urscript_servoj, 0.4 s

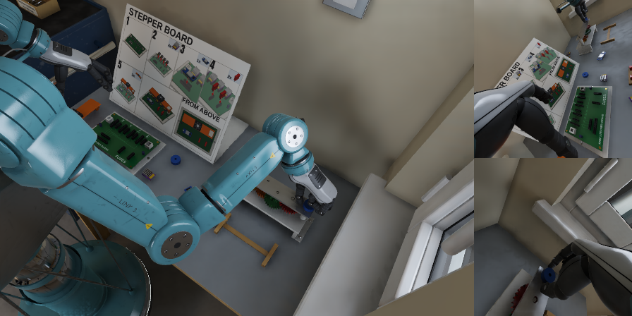R joints 5 26 35 95 -15 -100 69, 281 -637 119, 0 0 -100, -32 -95 0, 18, tips 13 24 125, 18 69 126, 6 44 71. L joints 39 20 -59 119 33 -80 18, 367 -15 180, 0 0 -100, -59 80 0, 96, tips 15 12 123, 21 -106 124, 4 -106 125. Torso joints 405. Base. Camera -120 -538 786, 57 12 -81, 31 -95 7
servoj([0.0857, 0.4551, 0.6044, 1.6582, -0.2641, -1.7380, 1.2007]) # right
rq_move(208) # right
set_thumb([0.013, 0.024, 0.125]) # right
set_index([0.018, 0.069, 0.126]) # right
set_middle([0.006, 0.044, 0.071]) # right
servoj([0.6748, 0.3551, -1.0215, 2.0767, 0.5746, -1.3920, 0.3148]) # left
rq_move(0) # left
set_thumb([0.015, 0.012, 0.123]) # left
set_index([0.021, -0.106, 0.124]) # left
set_middle([0.004, -0.106, 0.125]) # left
set_torso([0.405])
set_base([0.000, 0.000, 0.0000])

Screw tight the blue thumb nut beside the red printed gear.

rq_move(255) # right
set_thumb([0.002, 0.037, 0.124]) # right
set_index([0.029, 0.057, 0.124]) # right
set_base([0.000, 0.000, -0.0001])
